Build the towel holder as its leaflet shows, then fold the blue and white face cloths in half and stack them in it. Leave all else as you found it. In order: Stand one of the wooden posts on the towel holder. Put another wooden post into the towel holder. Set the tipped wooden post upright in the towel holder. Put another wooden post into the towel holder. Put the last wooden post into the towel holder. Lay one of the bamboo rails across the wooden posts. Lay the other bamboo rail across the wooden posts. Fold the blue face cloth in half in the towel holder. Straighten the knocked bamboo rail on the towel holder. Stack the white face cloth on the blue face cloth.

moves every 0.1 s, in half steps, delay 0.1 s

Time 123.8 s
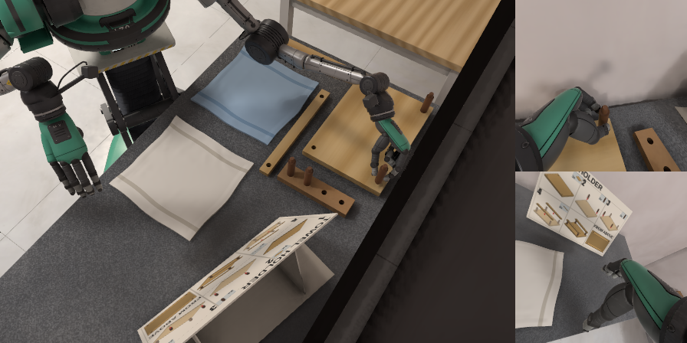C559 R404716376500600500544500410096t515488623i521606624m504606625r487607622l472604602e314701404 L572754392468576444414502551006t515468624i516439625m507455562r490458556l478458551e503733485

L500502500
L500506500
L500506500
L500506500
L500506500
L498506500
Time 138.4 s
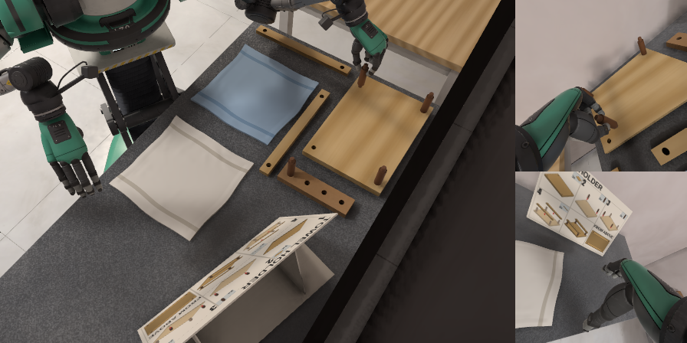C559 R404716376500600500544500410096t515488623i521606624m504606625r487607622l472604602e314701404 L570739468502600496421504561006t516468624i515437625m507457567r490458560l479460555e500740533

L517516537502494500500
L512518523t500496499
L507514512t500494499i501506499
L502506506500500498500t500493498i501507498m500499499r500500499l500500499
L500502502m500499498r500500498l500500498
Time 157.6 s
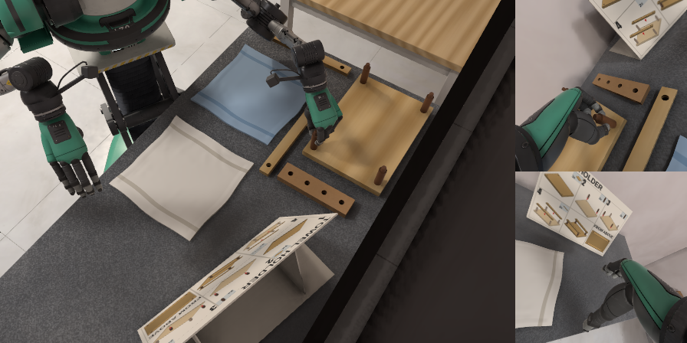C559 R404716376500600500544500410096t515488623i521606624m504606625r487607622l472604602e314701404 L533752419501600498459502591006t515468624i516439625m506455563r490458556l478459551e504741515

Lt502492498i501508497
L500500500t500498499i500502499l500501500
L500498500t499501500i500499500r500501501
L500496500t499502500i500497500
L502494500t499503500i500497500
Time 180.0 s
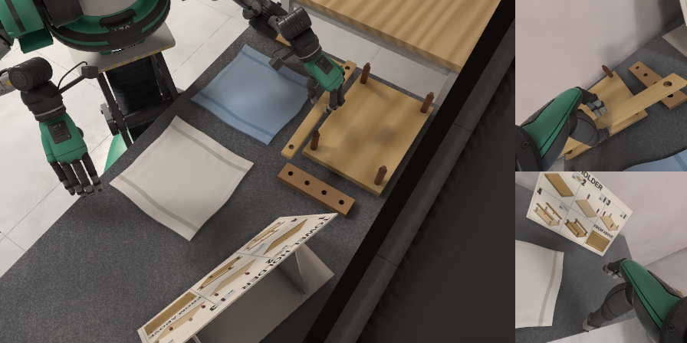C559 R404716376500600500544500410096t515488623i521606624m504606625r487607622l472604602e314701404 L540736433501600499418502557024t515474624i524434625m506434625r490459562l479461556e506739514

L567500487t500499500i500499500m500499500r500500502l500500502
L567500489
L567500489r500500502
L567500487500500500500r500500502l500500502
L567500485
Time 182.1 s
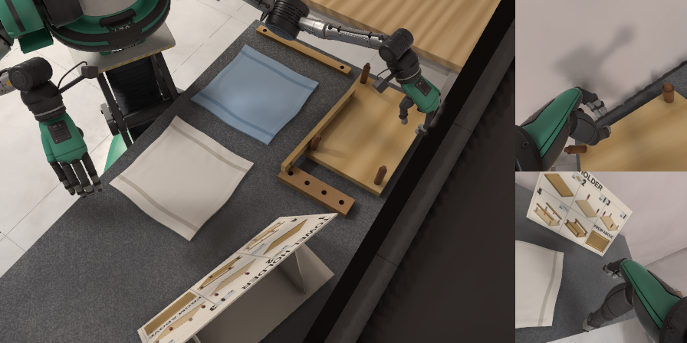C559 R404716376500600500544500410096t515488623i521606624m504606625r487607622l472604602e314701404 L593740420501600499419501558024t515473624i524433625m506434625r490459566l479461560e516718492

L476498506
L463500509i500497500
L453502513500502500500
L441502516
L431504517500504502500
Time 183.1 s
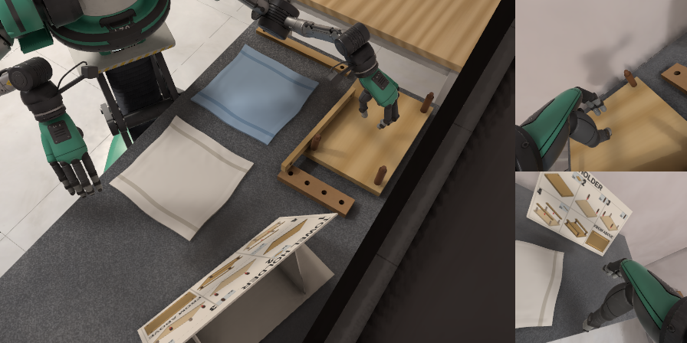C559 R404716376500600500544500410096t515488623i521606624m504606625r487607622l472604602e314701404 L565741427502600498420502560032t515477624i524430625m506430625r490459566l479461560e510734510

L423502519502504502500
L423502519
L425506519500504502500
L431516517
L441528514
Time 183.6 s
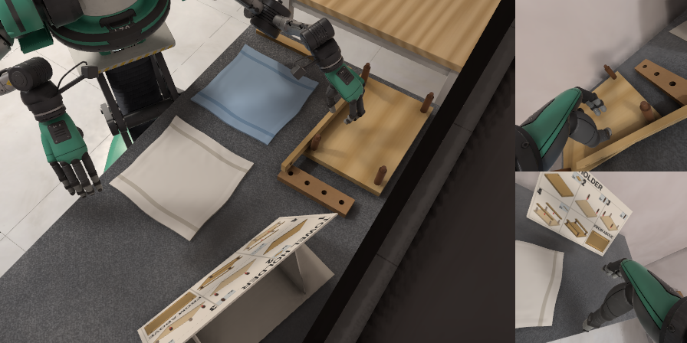C559 R404716376500600500544500410096t515488623i521606624m504606625r487607622l472604602e314701404 L546743431502600499422502563032t515477624i524430625m506430625r490459566l479461560e504740518

L461536509
L478540504
L490534501
L496524500
L500512500
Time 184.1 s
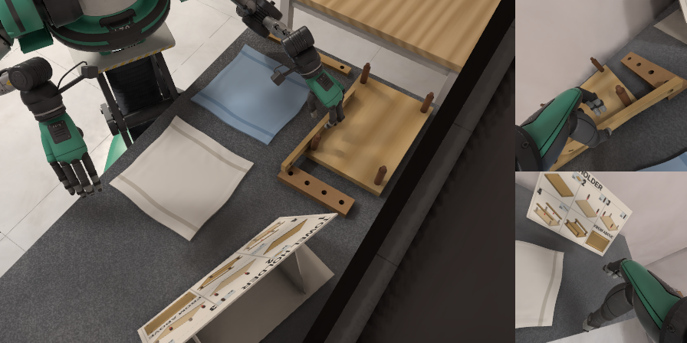C559 R404716376500600500544500410096t515488623i521606624m504606625r487607622l472604602e314701404 L538751433501600499422502563032t515477624i524430625m506430625r490459566l479461560e500744522

L500504500
hold
hold
L500508500
L500516498
L500522498
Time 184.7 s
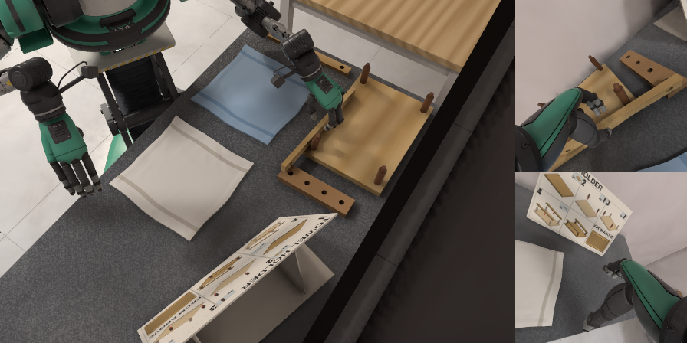C559 R404716376500600500544500410096t515488623i521606624m504606625r487607622l472604602e314701404 L538753433501600499422501563032t515477624i524430625m506430625r490459566l479461560e499744522

L502520500
L502518500
L502516500
L500512500
L500508500
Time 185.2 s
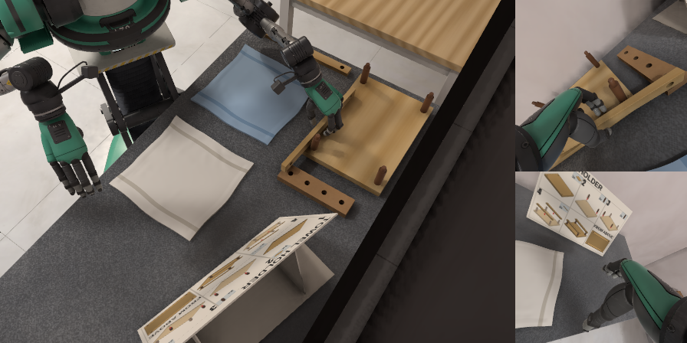C559 R404716376500600500544500410096t515488623i521606624m504606625r487607622l472604602e314701404 L538758432501600499422501563032t515477624i524430625m506430625r490459566l479461560e497745523

L500504500
hold
hold
hold
Lt500493500i500506500m500506500
Lt500488500i500511500m500511500
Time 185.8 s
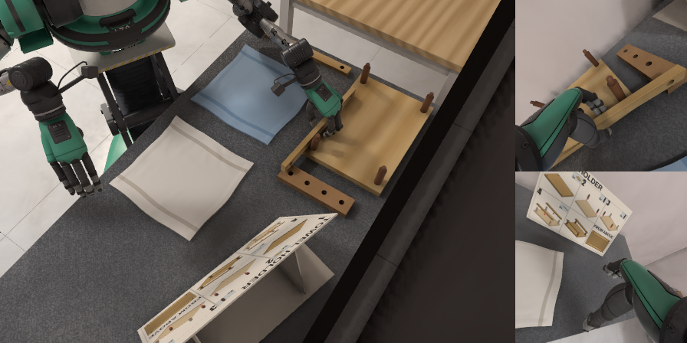C559 R404716376500600500544500410096t515488623i521606624m504606625r487607622l472604602e314701404 L538759432501600499422501563030t515476625i524430625m506431625r490459566l479461560e497745524

Lt500487500i500512500m500512500
Lt500496499i500502499m500502499r500500499
Lt501491497i499503498m500503498r500500498l500500498
Lt502485494i499506497m500506496r500500497
Lt502482493i499508497m500508496r500500497l501500497
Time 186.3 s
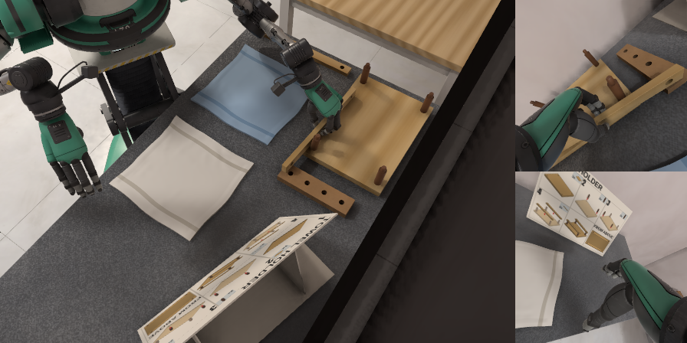C559 R404716376500600500544500410096t515488623i521606624m504606625r487607622l472604602e314701404 L538759432501600499422501563010t515464623i523439624m506439625r490459564l478461558e497745524

Li499508498r500500497
Lt501485495i498509498m499508497r500500497l501499498
Lr500500497l501499498
Lr500500497l500500498
Li499508497r500500497l500500498
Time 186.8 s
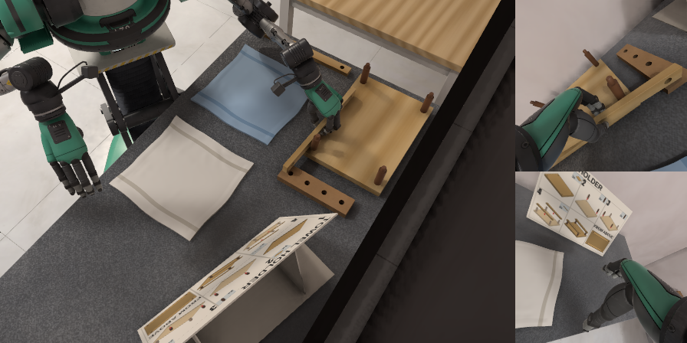C559 R404716376500600500544500410096t515488623i521606624m504606625r487607622l472604602e314701404 L538759432501600499422501563009t515464623i523440625m506440625r490459560l479460555e497745524

hold
L498498500r500499497l500499498
L498494500
L498490500
L500488502r499499499l500499499
L500490502
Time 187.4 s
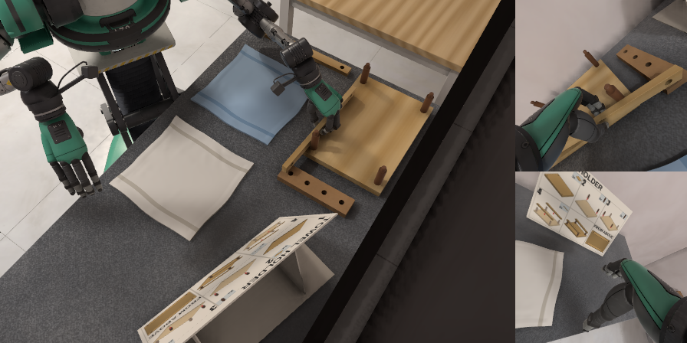C559 R404716376500600500544500410096t515488623i521606624m504606625r487607622l472604602e314701404 L538758432501600499422501563009t515464623i523440625m506440625r491459557l479459552e498745523

L500492500
L500492498
hold
hold
hold
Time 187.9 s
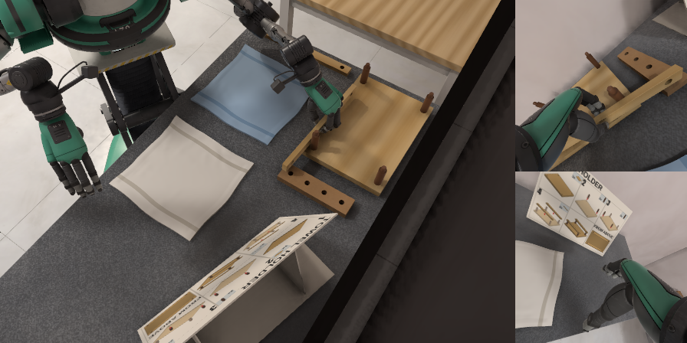C559 R404716376500600500544500410096t515488623i521606624m504606625r487607622l472604602e314701404 L538757432501600499422501563009t515464623i523440625m506440625r490458556l478458552e498745523

L500492502
L500482502
L500470502
L500462502
L498454500
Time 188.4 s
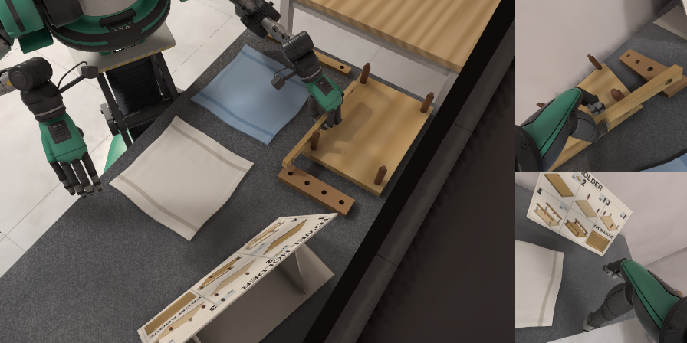C559 R404716376500600500544500410096t515488623i521606624m504606625r487607622l472604602e314701404 L538751433501600499422502563009t515464623i523440625m506440625r490458556l478458552e500744521

L498448500
L500444500
L506444502
L524458500502498500500
L542472499500496500500
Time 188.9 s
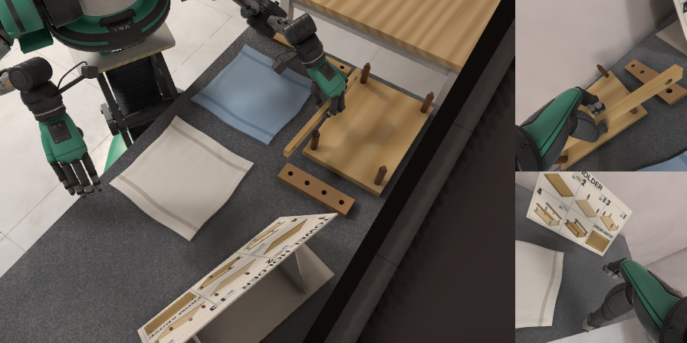C559 R404716376500600500544500410096t515488623i521606624m504606625r487607622l472604602e314701404 L540739433501600499422501563009t515464623i523440625m506440625r490458556l478458551e505740516

L554486496500494500500
L558492494500494500500
L558498494500494500500
L558502496500494500500
L558506496
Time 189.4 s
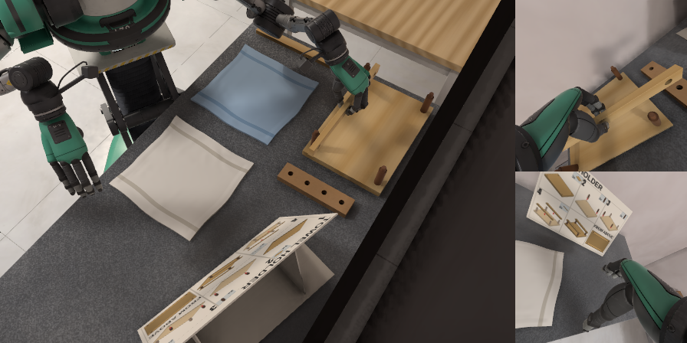C559 R404716376500600500544500410096t515488623i521606624m504606625r487607622l472604602e314701404 L553737432500600500419501559009t515464623i523440625m506440624r490458556l478458551e508736513

L558508496500498498500
L556512496
L556514496
L556516496
L554518498
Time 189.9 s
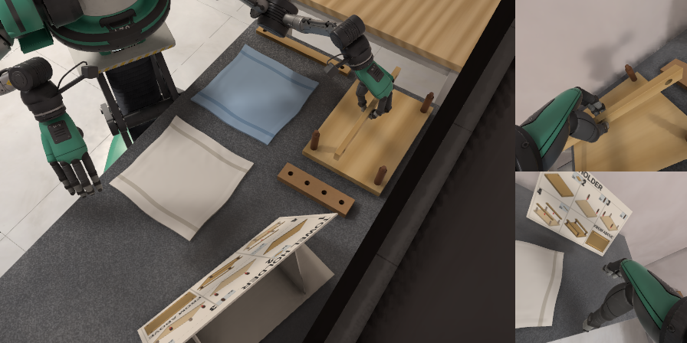C559 R404716376500600500544500410096t515488623i521606624m504606625r487607622l472604602e314701404 L570741431501600500418500558009t515464623i523440625m506440624r490458556l478458551e511732509

L546526501
L534536502
L520546501
L508550499t500485495r500499499l500500499
L500546500
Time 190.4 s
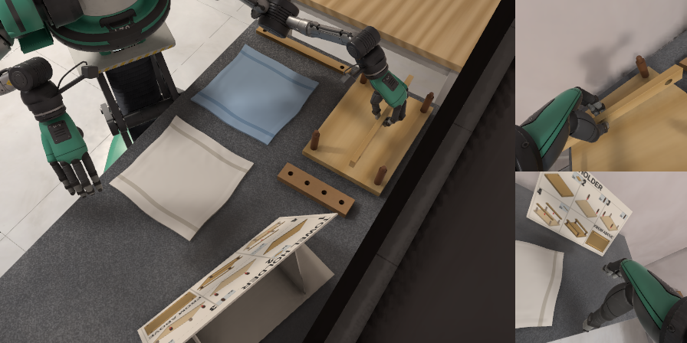C559 R404716376500600500544500410096t515488623i521606624m504606625r487607622l472604602e314701404 L578751431501600500419501558009t515464624i523440625m506440624r490458556l478458551e511733509

L498536500
L500524500
L500518502
L500510500
hold
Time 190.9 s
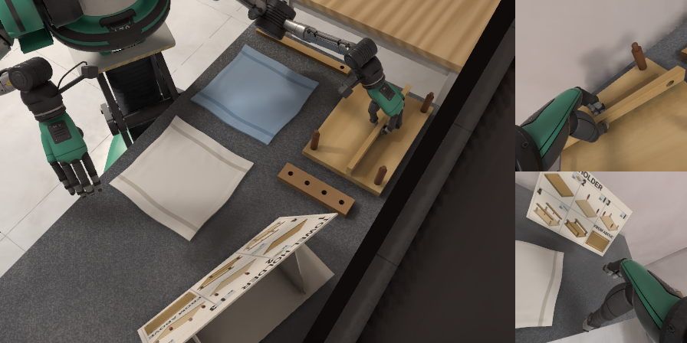C559 R404716376500600500544500410096t515488623i521606624m504606625r487607622l472604602e314701404 L578757431501600500418501558009t514464624i523440625m506440625r490457555l478458551e509735510

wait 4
L498496500
hold
hold
hold
L500502502
L500506500
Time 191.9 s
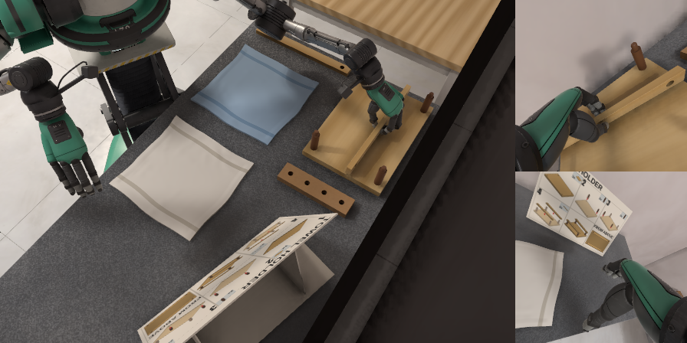C559 R404716376500600500544500410096t515488623i521606624m504606625r487607622l472604602e314701404 L577757431501600500418501558009t514464624i523440625m506440625r490457555l478458551e509735510

L500506500
L500506502
L500504502
hold
L498500500
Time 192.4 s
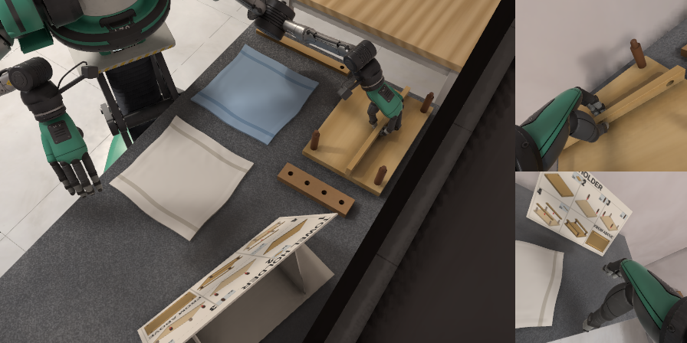C559 R404716376500600500544500410096t515488623i521606624m504606625r487607622l472604602e314701404 L578759431501600500418501558009t514464624i523440625m506440625r490457555l478458551e509735510

hold
L500500500
hold
Lt501489496i499506498m500506498
Lt500496499i500502499m500502499
Lt500501500i500499500m500499500
Lt500501500i500498500m500499500
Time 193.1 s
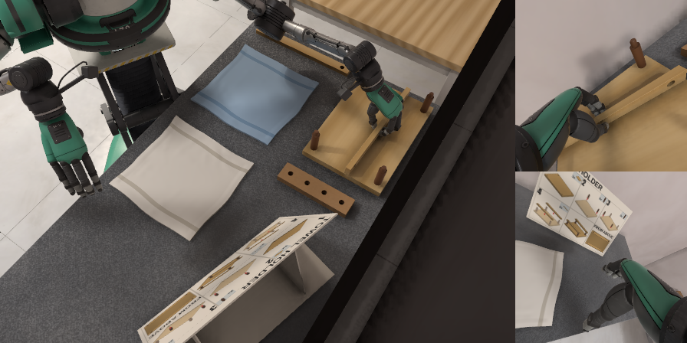C559 R404716376500600500544500410096t515488623i521606624m504606625r487607622l472604602e314701404 L578759431501600500418501558011t514465624i524440625m506439625r490457555l478458551e509735510

Lt500502500i500498500m500498500
Lt500502500i500497500m500498500
Lt500507500i500494500m500494500r500501502l500501501
Lt501512500i500488500m500489500
Lt501513500i500489500m500489500r500500505l500501504
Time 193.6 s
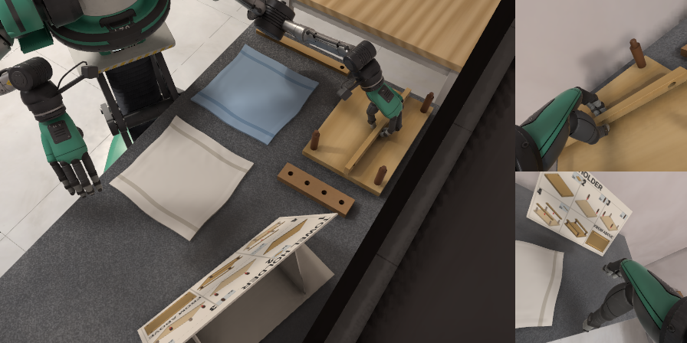C559 R404716376500600500544500410096t515488623i521606624m504606625r487607622l472604602e314701404 L578759431501600500418501558025t514472624i523433625m506433625r490458557l478459551e509735510

Lm500492500r500501504l501502505
Lr500501507l501501506
hold
Lr500501504l501500503
Lr500500502
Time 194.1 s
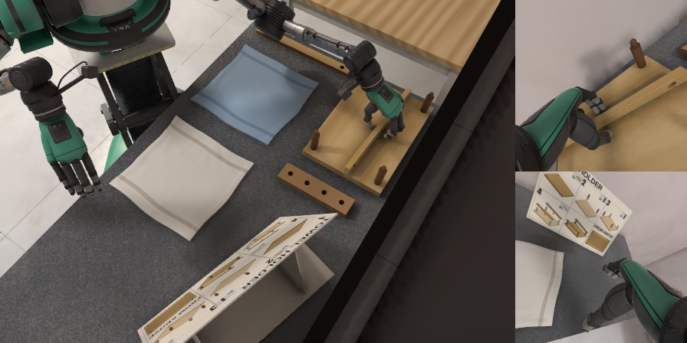C559 R404716376500600500544500410096t515488623i521606624m504606625r487607622l472604602e314701404 L578759431501600500418501558041t515482624i523425625m506425625r490460565l479461558e509735510

hold
Lr500500501l500500501
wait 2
L496498502
L492494505
L490492507
L491492509
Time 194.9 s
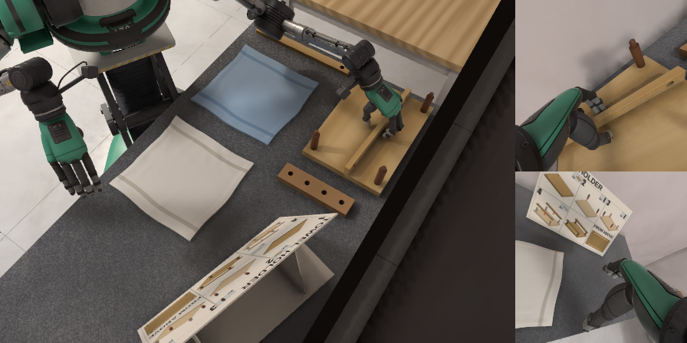C559 R404716376500600500544500410096t515488623i521606624m504606625r487607622l472604602e314701404 L576758431501600500418501558042t515482624i523425625m506425625r490460566l479461560e508736511

L489494509
L488494507
L488494505
L490494507
L491494509
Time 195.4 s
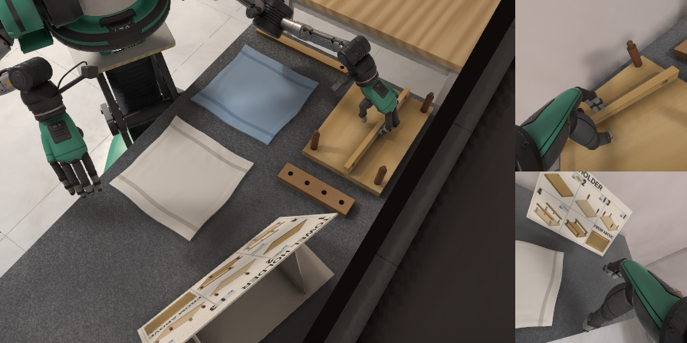C559 R404716376500600500544500410096t515488623i521606624m504606625r487607622l472604602e314701404 L574757433501600500418501558042t515482624i523425625m506424625r490460566l479461560e508737514

L491492509
L491492509
L492496507
hold
L498498500
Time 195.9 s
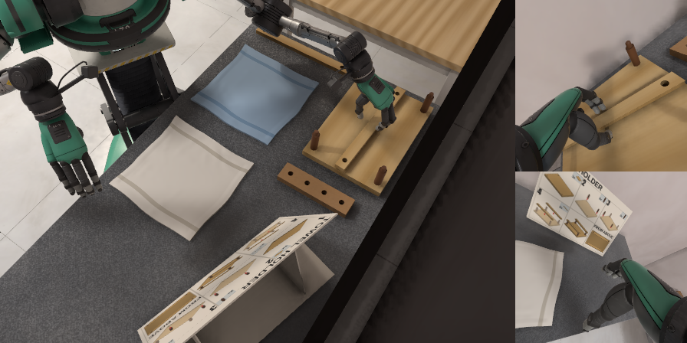C559 R404716376500600500544500410096t515488623i521606624m504606625r487607622l472604602e314701404 L572756435501600500418501558042t515482624i523425625m506424625r490460566l479461560e507737516

hold
hold
L504500500498502500500
L510502497498504498500
L512506495498506498500
L510508493500508498500
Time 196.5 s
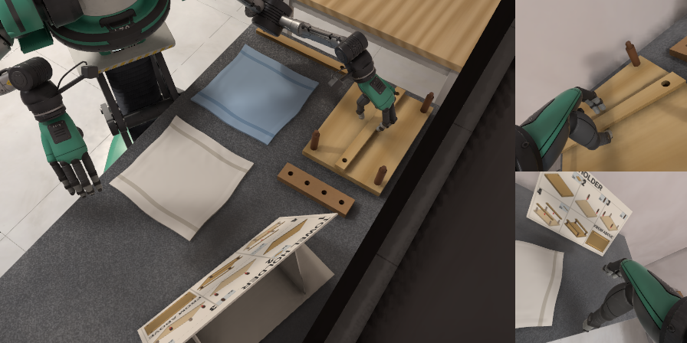C559 R404716376500600500544500410096t515488623i521606624m504606625r487607622l472604602e314701404 L573756434502600498420502560042t515482624i523425625m506424625r490460566l479461560e507737516

L506514496
L502514498
L500516500
L500514500
L500512500
